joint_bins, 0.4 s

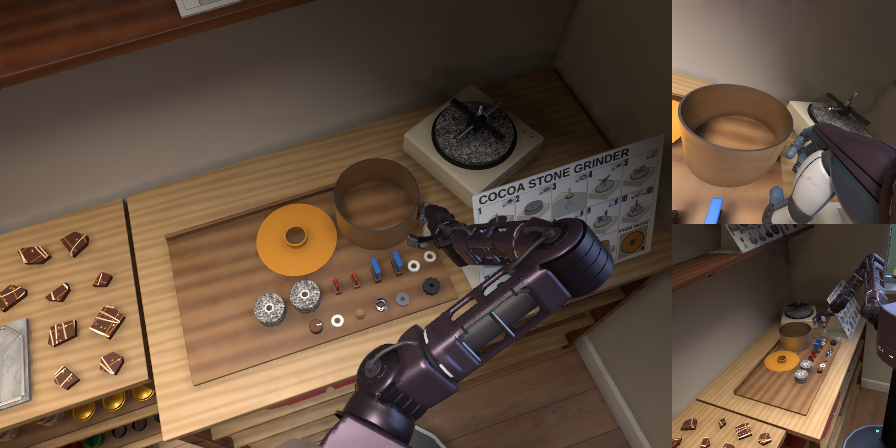R joints 45 137 -101 129 0 -24 148, 168 -533 118, 33 7 -94, 33 -94 5, 23, tips 13 14 91, 14 64 91, 5 36 62, -8 34 56, -18 33 50. Torso joints 632. Base. Camera 22 -8 1156, 27 -39 -88, -89 -46 -7

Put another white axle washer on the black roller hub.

167 111 72 131 101 93 135 75 128 128 128 128 128 128 128 128 128 128 128 128 128 128 128 127 128 128 128
